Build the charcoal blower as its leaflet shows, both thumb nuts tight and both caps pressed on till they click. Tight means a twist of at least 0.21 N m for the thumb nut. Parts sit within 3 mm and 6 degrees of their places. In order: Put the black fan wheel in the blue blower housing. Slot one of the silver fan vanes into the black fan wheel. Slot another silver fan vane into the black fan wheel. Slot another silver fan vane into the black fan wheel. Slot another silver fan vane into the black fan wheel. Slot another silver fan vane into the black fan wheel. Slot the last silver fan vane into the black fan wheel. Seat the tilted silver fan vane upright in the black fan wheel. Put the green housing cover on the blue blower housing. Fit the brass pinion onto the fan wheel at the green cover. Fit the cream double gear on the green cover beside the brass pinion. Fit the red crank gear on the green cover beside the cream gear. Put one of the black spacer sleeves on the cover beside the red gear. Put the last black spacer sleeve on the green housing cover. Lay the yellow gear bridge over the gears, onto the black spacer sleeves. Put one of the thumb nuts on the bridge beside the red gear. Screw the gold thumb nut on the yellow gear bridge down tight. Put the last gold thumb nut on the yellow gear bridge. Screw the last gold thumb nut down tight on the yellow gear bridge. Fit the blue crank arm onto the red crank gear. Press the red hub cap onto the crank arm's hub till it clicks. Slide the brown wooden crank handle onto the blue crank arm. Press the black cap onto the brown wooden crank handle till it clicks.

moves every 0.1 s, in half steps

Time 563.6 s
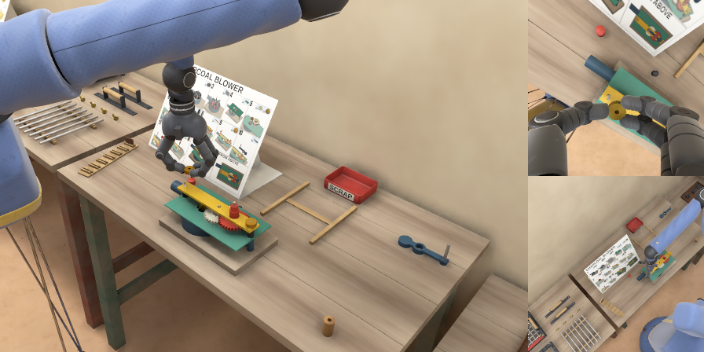C535 R459689522504600499599496486015t500479658i515516660m485517660e521552456

R483504505501478501500
R487502504501484501500
R493498501500492500500
hold
R496498501
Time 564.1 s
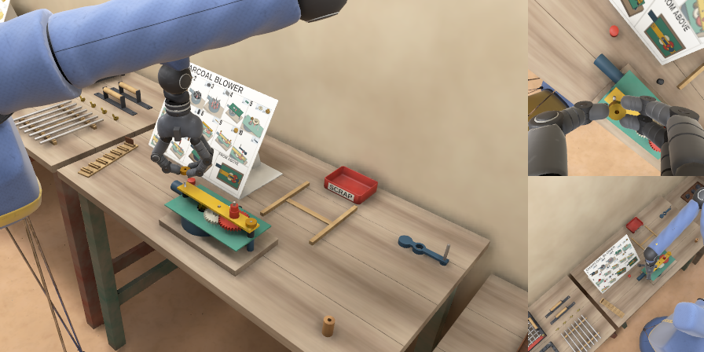C535 R456690522504600500600496499015t500479658i515516660m485517660e520552458

Re500498497
hold
hold
hold
R499500501
R499502501
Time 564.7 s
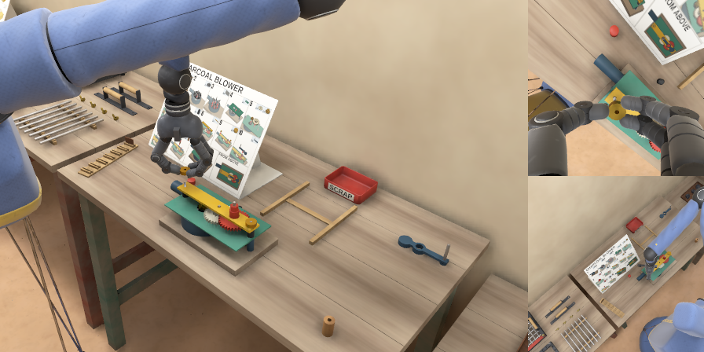C535 R456690522504600500600496499015t500479658i515516660m485517660e520552458

R496508501
R496510501
R496512501
R494514500
R494512500
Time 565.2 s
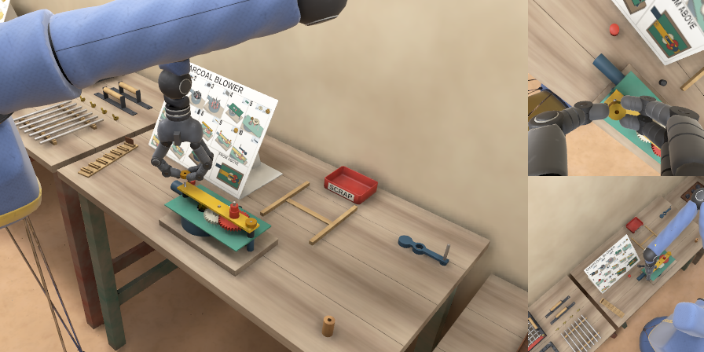C535 R456694523504600500600496499015t500479658i515516660m485517660e521555460

R497510500
R497506500
R497504500
hold
hold
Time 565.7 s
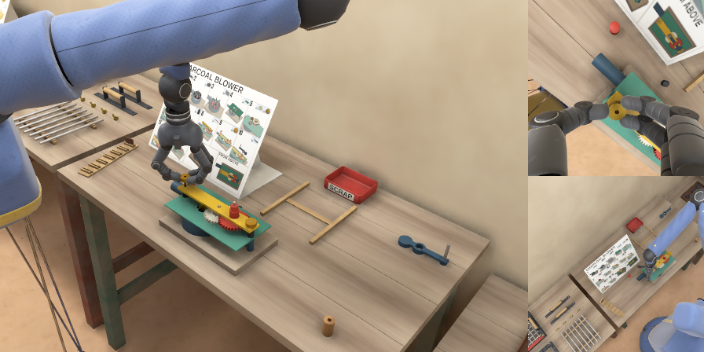C535 R456696523504600500600496499015t500479658i515516660m485517660e521557460

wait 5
R496498501
hold
R494498500
hold
R496500501
hold
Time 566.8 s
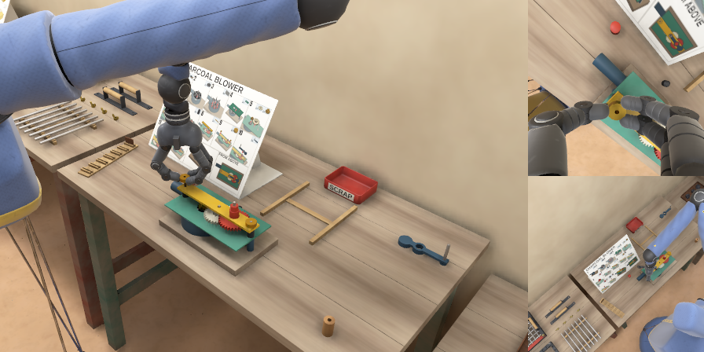C535 R456696523504600500600496499015t500479658i515516660m485517660e521557461

R497500500
R497500500t500507497i500493497m500492496
R497502500
hold
R497500500
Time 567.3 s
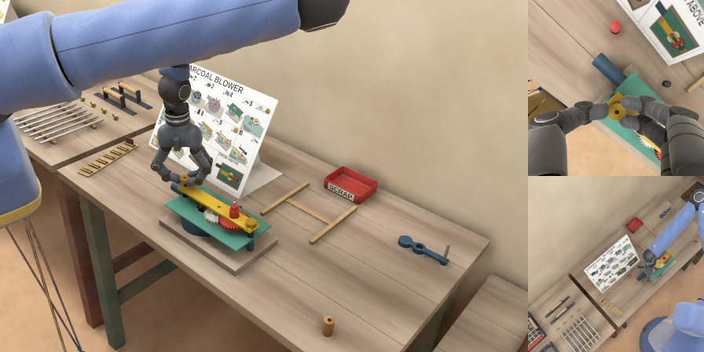C535 R456697523504600500600496499014t500479658i515516660m485516659e521558461

R497502500
R497504500
hold
R497500500
R497500500
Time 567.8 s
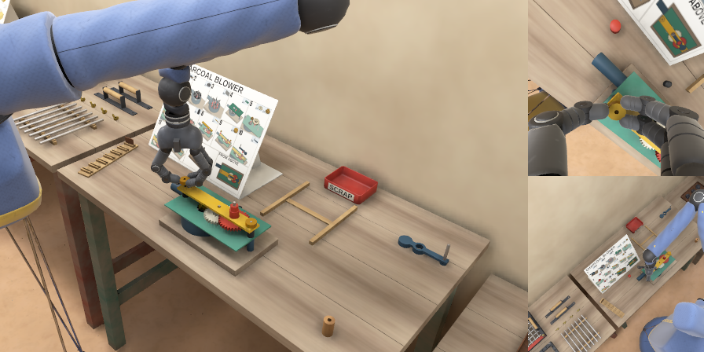C535 R456698523504600500600496499014t500479658i515516660m485516659e521558461

R497502500
hold
R496500501
R496500501
R497502500
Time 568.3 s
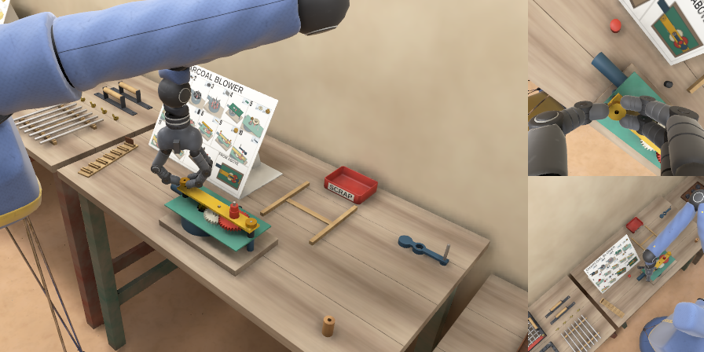C535 R456699523504600500600496499014t500479658i515516660m485516659e521559461

R497496500
hold
R496494501
hold
hold
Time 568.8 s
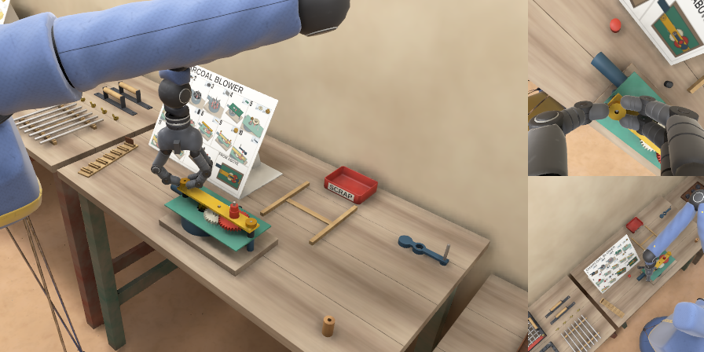C535 R456699523504600500600496499014t500479659i515516660m485516660e521559461

hold
R497498500500500503500
R497498500501500507500
R497496500501500507500
hold
